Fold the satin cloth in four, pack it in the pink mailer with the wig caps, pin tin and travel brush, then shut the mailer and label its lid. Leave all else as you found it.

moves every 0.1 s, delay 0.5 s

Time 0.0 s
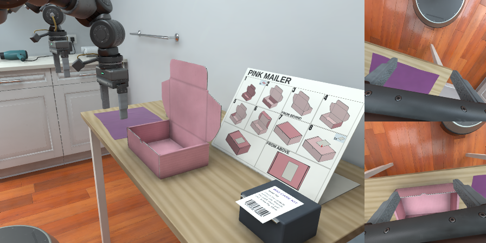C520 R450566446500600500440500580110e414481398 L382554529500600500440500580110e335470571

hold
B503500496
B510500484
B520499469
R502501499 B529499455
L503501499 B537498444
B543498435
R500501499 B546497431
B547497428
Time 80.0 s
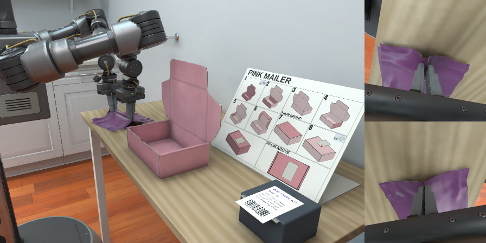C520 R445600533494600507428500430002e473510476 L421600560506600494572500569007e395505615

R501486500499503500500 L503486502500502500500
R502486500500503500500 L504485502500502500500
R503486500500503500500 L504486502500502500500
R502487500 L505487503500502500500
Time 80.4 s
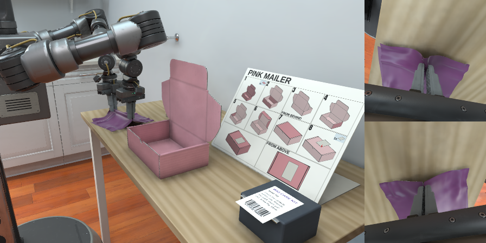C520 R445600534494600507428500431002e473510476 L421600560506600494573500569007e395505615

R501492500500501500500 L502492502
R500496500
hold
L500500500
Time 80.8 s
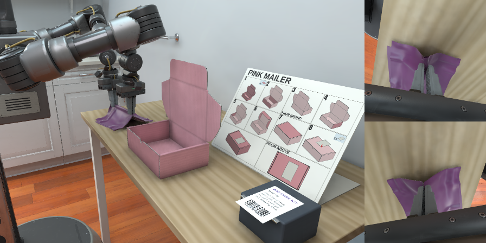C520 R446595534495600507425500433002e472507476 L423594561506600493575500567007e394500615

hold
R500500500500501500500 L501499500500501500500
R503495502500502500500 L504494502500502500500
R506490504500503500500 L508490505500503500500
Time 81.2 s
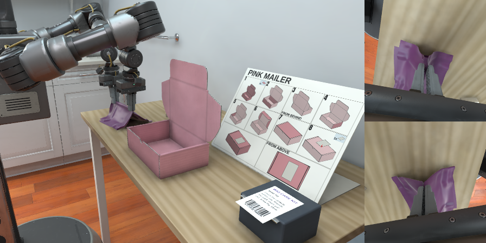C520 R446591534495600507424500434002e472504475 L424592561506600493576500566007e392498616

R507487504500504500500 L510487507500504500500
R507487504500504500500 L510487506500504500500
R507486504500504500500 L512487506500504500500
R508487504500504500500 L512487506500504500500
R507487505500504500500e495490500 L511487507500504500500
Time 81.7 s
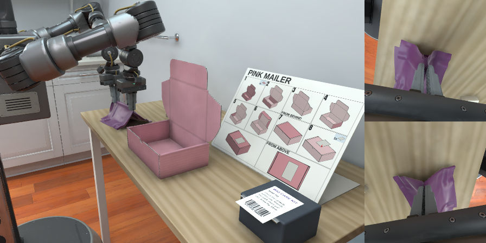C520 R447590534495600507423500436002e471504475 L425590562506600493577500564007e392498616

R507487505500504500500e495490501 L511488507501504500500
R507487505500504500500e495490501 L511488507501504500500
R508487505500504500500e494487501 L512487506500504499500
R509488505500504500500e491484501 L513487507500504499500
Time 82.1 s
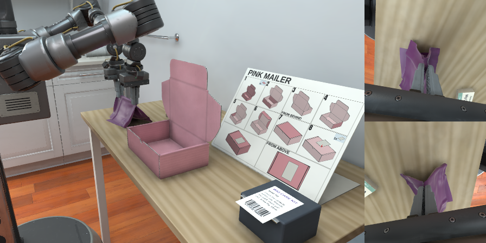C520 R450585536495600507420500440002e470501474 L430585565505600493581500559007e390495616

R509488506500504500500e492486501 L511488508500503500500
R505492504 L507492505500502500500
hold
hold
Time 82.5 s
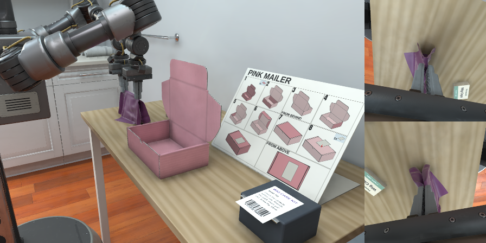C520 R453579538495600507416500445002e469497474 L434579567505600493584500554007e389492615

hold
L500500500
hold
hold
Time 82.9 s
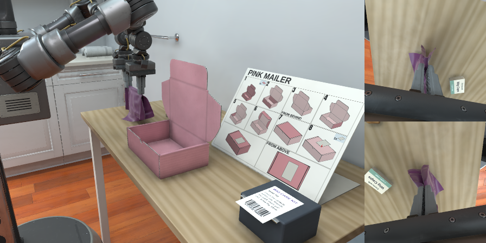C520 R456575540495600507414500449002e466492475 L438575570505600492586500551007e388490614

hold
hold
hold
hold
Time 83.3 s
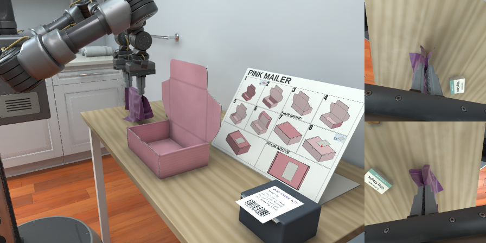C520 R456576540495600507414500449002e466492474 L438575570505600493586500551007e388490614

hold
R500493500498501499500 L501500499496500498500
R499487499496501497500 L501499498493500496500
R498483500495501496500e485479511 L501499499491501495500
R497484500494501497500e481476512 L500498498491501495500
R499484500494501497500e482479512 L501499498491500495500
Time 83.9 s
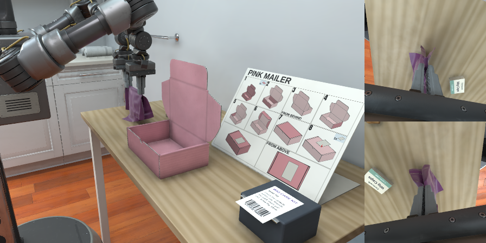C520 R456576540495600507414500449002e466492474 L438576570505600493586500551007e388490614

R500485499495500497500e484484511 L501499497491500495500
R500485499495500497500e484484511 L502499497491501495500
R500486499494501497500e482484512 L501499497491501495500
R499486500494501497500e480484513 L502498497490501494500
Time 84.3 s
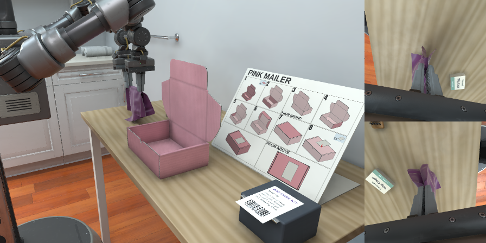C520 R456570540499600502414500450002e460484478 L439575569510598483586500550007e385493621

R499486500495500497500e479484513 L502499496490500494500
R499486500495500497500e479485513 L503499495490500495500
R500487500494501497500e478486514 L503500494490500495500
R500488499494501497500e478487514 L503500494490501494500
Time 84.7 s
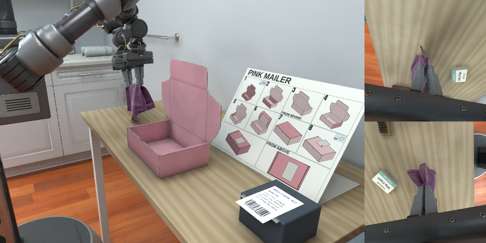C520 R456565539503600496413500450002e455479482 L439575568516595472587500550007e381497628

R499487500494501496500e478488513 L503500493490501494500
R499486500495500496500e479490513 L504500492490500494500
R499487500495500497500e480492513 L504500491490500495500
R499488499494501497500e479493514 L505500491490501495500
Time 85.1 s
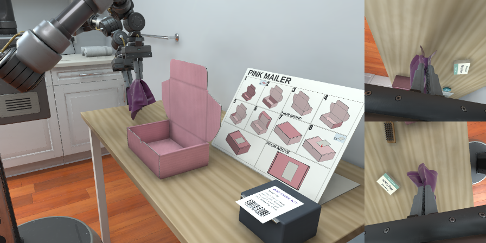C520 R455559539507599488413500450002e447473487 L440574566523588459587500549007e377503635

R500490500494501497500e478494515 L505500492491501495500
R500493500 L503500495494500497500
hold
hold
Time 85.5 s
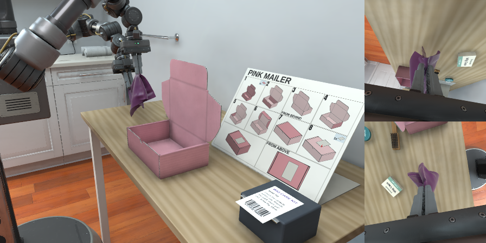C520 R455553539512597479413500451002e436467494 L442575563530578446587500549007e373513642

hold
R500500500
hold
hold
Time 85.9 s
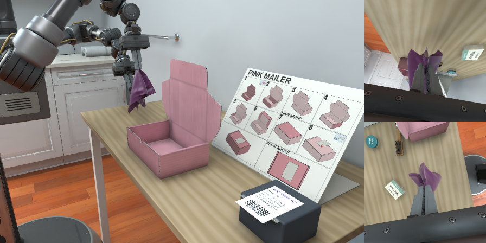C520 R455550540515595473412500452002e430465498 L443575561534571438588500548007e372518644

hold
hold
hold
hold
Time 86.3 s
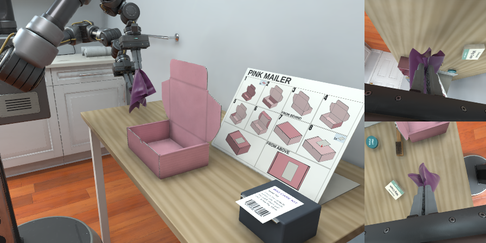C520 R455550539515595473412500452002e430465498 L443575560534571438588500548007e372518644

hold
hold
hold
hold
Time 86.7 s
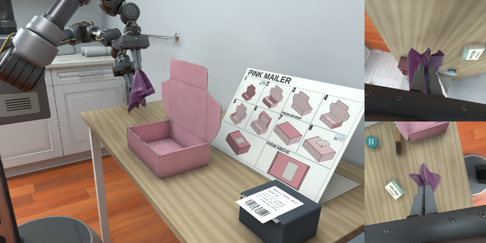C520 R455550539515595473412500452002e430465498 L443575560534571438588500548007e372518644

hold
hold
hold
hold
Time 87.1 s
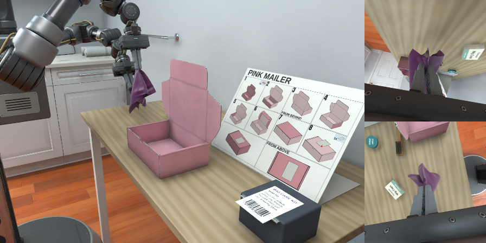C520 R455550539515595473412500452002e430465498 L443575560534571438588500548007e372518644

hold
hold
L500499500500500500508
L500499501500500500523
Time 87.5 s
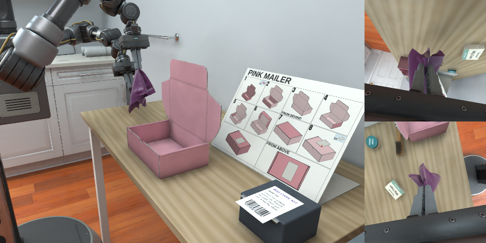C520 R455550539515595473412500452002e430465498 L443575560534571438588500548007e372518644

hold
L499499501500500499523
L498499502497500498500
L498499503493500496508
L497499505491500495500
L496499508491500495507
L495500510491500495500
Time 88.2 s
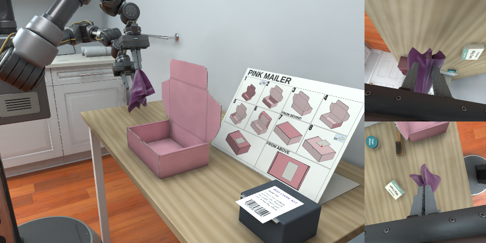C520 R455550539515595473412500452002e430465498 L443574561534570438588500548037e371518644

L494501512491500495508e477518514
L492502514491500495500e475518513
L492502514491500495500e476518511
L495502509494500497500
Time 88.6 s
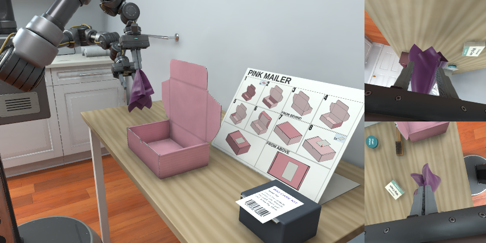C520 R455550539515595473412500452002e430465497 L442574563538561431588500548052e365525649

L498500503
hold
hold
L500500500
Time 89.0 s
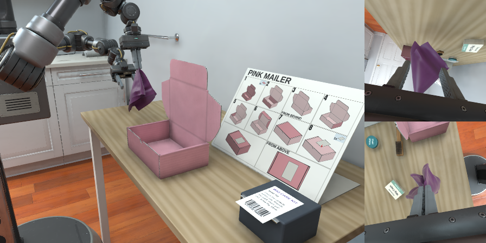C520 R455550539515595473412500452002e430465498 L440575568542551425587500548060e358530653

hold
hold
hold
hold
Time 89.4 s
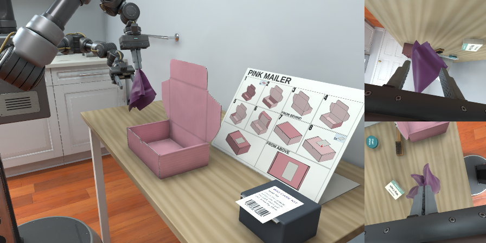C520 R455550539515595473412500452002e431465498 L439575569543547423588500548060e354533655

hold
hold
hold
hold
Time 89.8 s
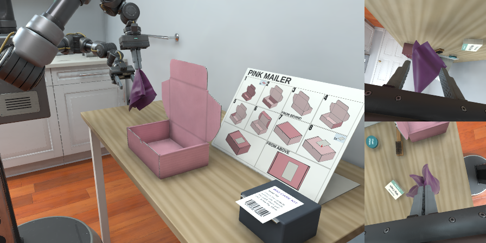C520 R455550539515595473412500452002e430465498 L439575569543547423588500548060e354533655

hold
hold
hold
hold
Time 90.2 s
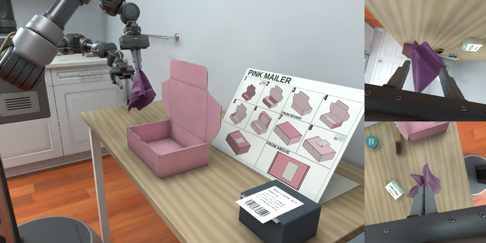C520 R455550539515595473412500452002e430465498 L439575569543547423588500548060e354533655

hold
hold
hold
hold
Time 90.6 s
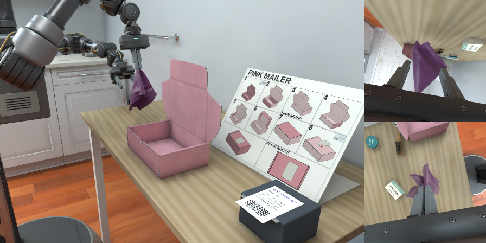C520 R455550539515595473412500452002e430465498 L439575569543547423588500548060e354533655

R499500500500493500500 L497499504500500500505
R498499501500486500500 L495499507
R497499501500483499500 L493499508500499500500
R497499501500483499500 L491499508
R498500501500483499500 L491499509500499500500
R498500502500483500500e493495494 L493499508500499500505
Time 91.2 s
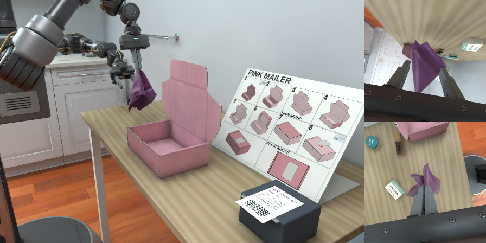C520 R455550539515595473412500452002e430465498 L439575569543547423588500548060e354533655

R498499502499483500500e493495494 L494499508
R498499501499483499500e495495494 L493499507
R498499502500483499500 L493498507500499500500
R498499502500483500500 L494499507500499500505
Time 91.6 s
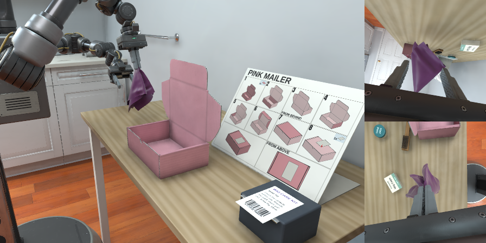C520 R454550540521595477425501434002e429463495 L436574572544547423587500549065e350533656

R497500502500483500500 L494499507500499500500
R497500502500483499500 L494500507500499500500
R497500503500483499500 L494500507500499500500
R497500502500483500500 L494500506500499500505
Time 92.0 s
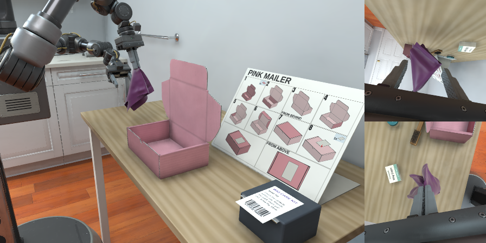C520 R453549540528594482446500416002e427461492 L433574576544547424587500550070e344533658

R497500502500483500500 L494499505
R497499503500483500500e497495492 L495499505
R496499503500483499500 L495498505500499500500
R496499504500482499500 L495499505
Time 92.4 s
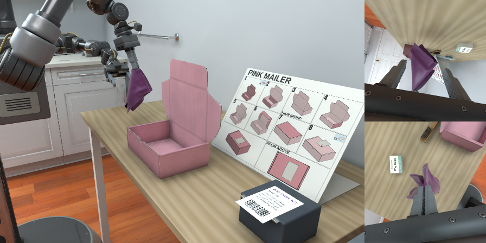C520 R452549541531594489465500406002e427459490 L431574579546547424586500552075e341533659

R496500503500482499500 L495499505500498500500
R497499503500483500500 L495499505500498500505
R496499504501483500500 L494500505
R496499504501483500500 L494500504500499500500
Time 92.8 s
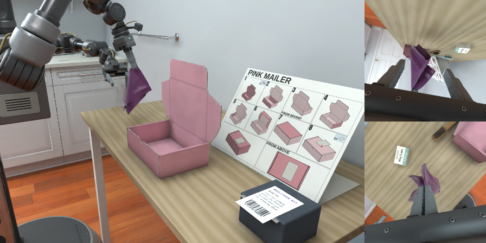C520 R451549543534594498492500400002e426457486 L428574582546547425585500552080e336534660

R495500504500483499500 L494499503500499500500e492496501
R495499504500483499500 L495499503500499500500
R496499504501483500500 L495499504500499500500
R496499503501483500500e505498491 L495498504500498500500
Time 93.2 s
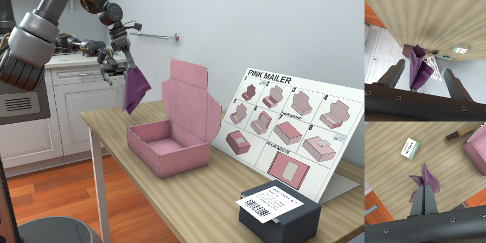C520 R449549544535594505515500401002e427456483 L426573584548547426584500555081e333534660

R496500504500483499500 L495498503
R495500504500482499500 L495499503500499500500
R495500505500483500500 L495500504500499500500
R496499504501483500500 L495499503500498500505
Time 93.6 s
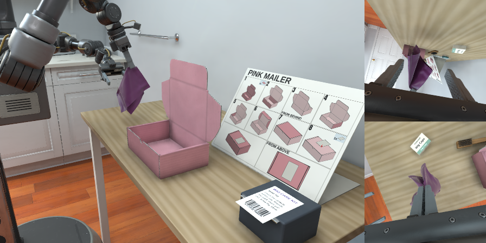C520 R447549546533593515541500409002e429457478 L423573585550547427583500556085e329533660

R496499504501483500500 L495499502
R495500503501483499500 L494499501500499500500
R495500504500483499500 L495498502500499500500
R495499504500483500500e506502492 L495498502500498500500
